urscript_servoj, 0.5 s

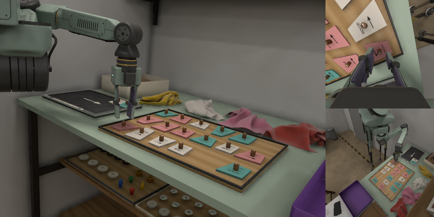R joints -94 109 78 138 69 83 -135, 514 107 61, 0 0 -100, -100 1 0, 31. Torso joints 543. Base. Camera 248 -711 319, 43 86 -26, 90 -42 9
servoj([-1.6394, 1.9097, 1.3646, 2.4157, 1.1974, 1.4486, -2.3545])
rq_move(188)
set_torso([0.543])
set_base([0.000, 0.000, 0.0000])

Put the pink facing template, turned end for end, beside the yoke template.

servoj([-1.6243, 1.8961, 1.4188, 2.4294, 1.2449, 1.4187, -2.3713])
set_base([0.000, 0.000, -0.0001])
